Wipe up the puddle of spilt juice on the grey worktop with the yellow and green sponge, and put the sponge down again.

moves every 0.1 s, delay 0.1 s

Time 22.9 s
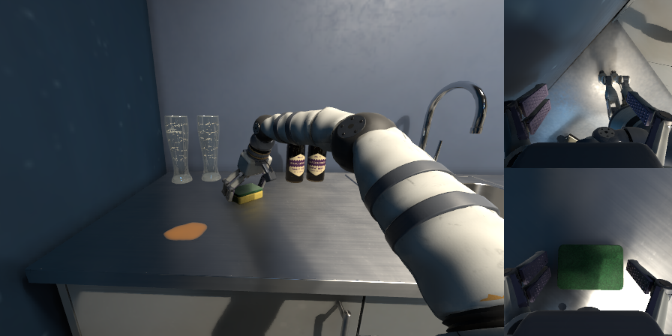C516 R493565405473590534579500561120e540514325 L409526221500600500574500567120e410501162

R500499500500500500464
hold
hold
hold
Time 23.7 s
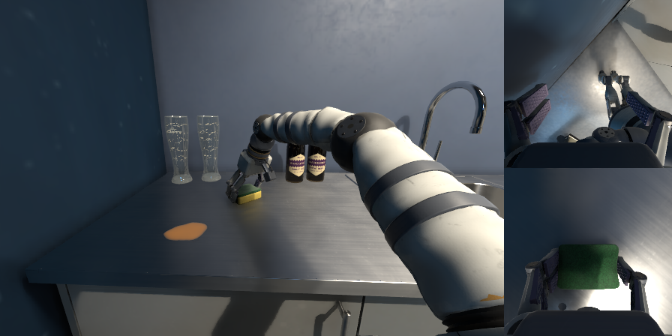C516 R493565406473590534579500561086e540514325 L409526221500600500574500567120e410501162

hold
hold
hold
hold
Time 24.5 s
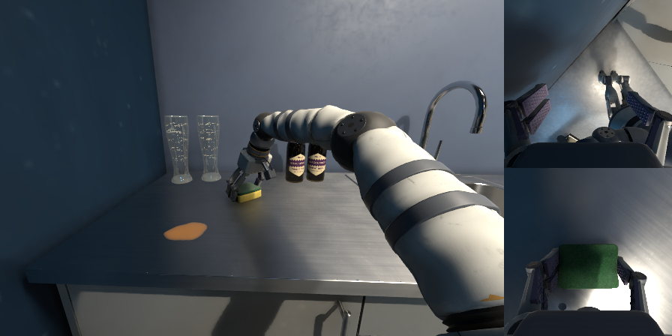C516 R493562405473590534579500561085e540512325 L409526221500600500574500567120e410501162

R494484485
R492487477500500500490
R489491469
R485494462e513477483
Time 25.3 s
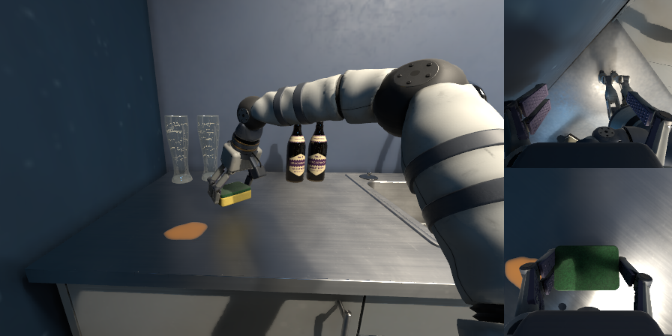C516 R482555376474590536579499561094e553501317 L409525221500600500574500567120e410501162

R482501455e509506503
R482503456e503502501
R484507459499499500497e499503502
R486508464e497506505
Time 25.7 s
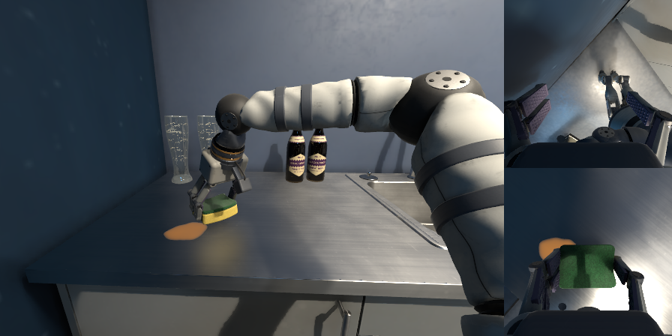C516 R475556359474590536579499561081e555502317 L409526221500600500574500567120e410501162

R488511472e496508507
R491511479e496508507
R494511486e497508506
R496511490e498508505
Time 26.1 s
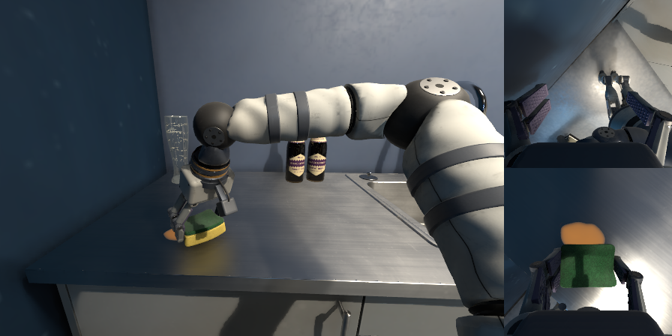C516 R471561347474590535579499561079e553505320 L409526221500600500574500567120e410501162

R498509495e499508505
R499507498e500509506
R500505500499500501500
R500505500
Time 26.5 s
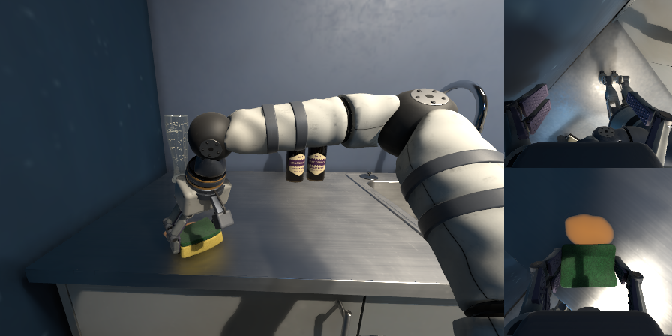C516 R469563345473590534578500562080e553507322 L410525220500600500573500568120e412500161

R500504500e500505503
R500503500e499508505
hold
R500502501
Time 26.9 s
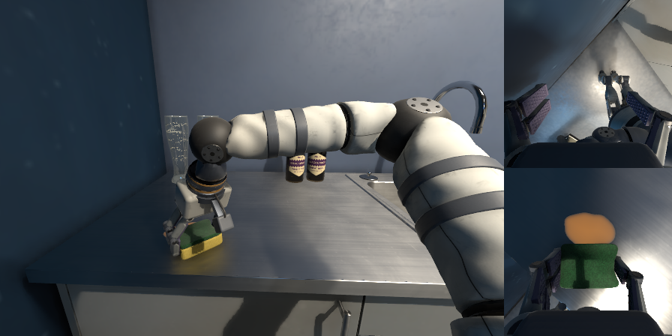C516 R470564346473590534579500561080e553510323 L409526221500600500574500567120e410501162

hold
hold
hold
hold
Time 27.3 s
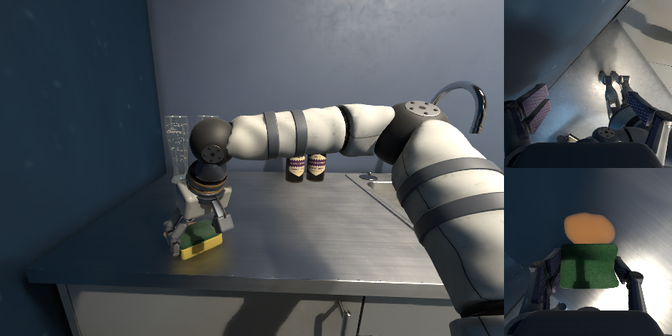C516 R470565346473590534579500561080e553510323 L409526221500600500574500567120e410501162

hold
R499501502
R498502505
R498502507
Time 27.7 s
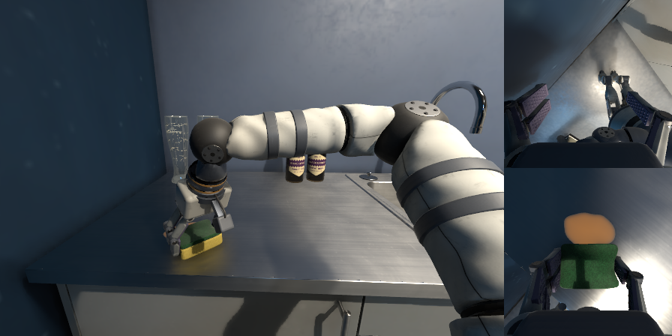C516 R470565346473590534579500561080e553510323 L409526221500600500574500567120e410501162

R498501508
R498501508
R498501508
R498502508
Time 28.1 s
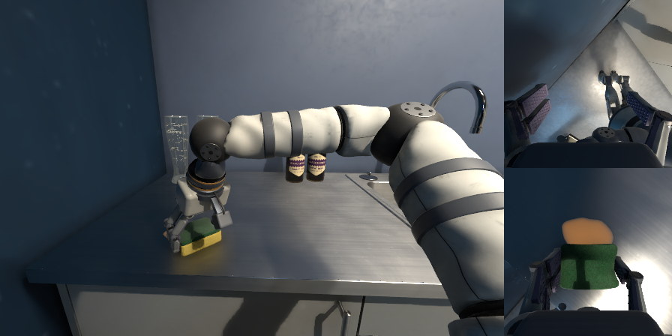C516 R469565349473590534579500561080e552510323 L409526221500600500574500567120e410501162

R498502508
R498501508
R497501508
R497502508
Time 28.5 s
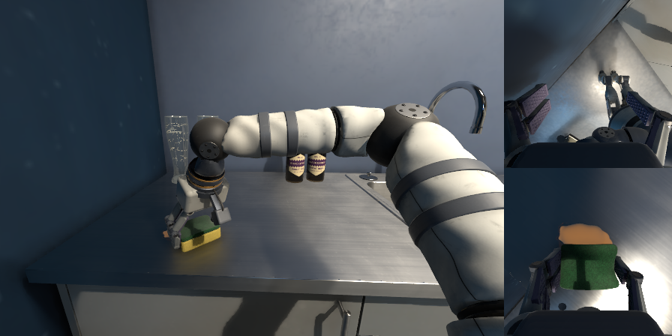C516 R468565352473590534579500562080e551511324 L409526221500600500574500567120e410501162

R496502507
R496501507
R495501507
R495502507
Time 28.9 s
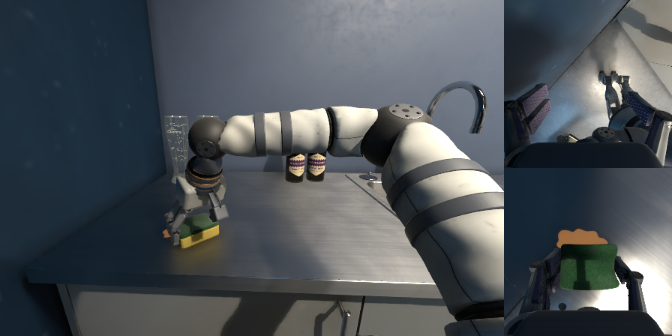C516 R466565355473590534579500561080e549511324 L409526221500600500574500567120e410501162

R495502506
R495501506
R495501507
R495501507
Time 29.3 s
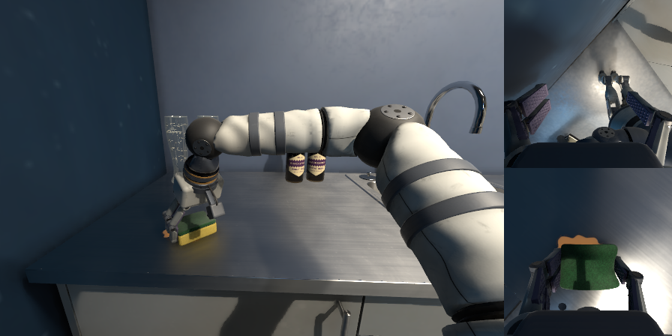C516 R465565357473590534579500561080e546511324 L409526221500600500574500567120e410501162

R496502506
R496502506
R495501507
R495501507
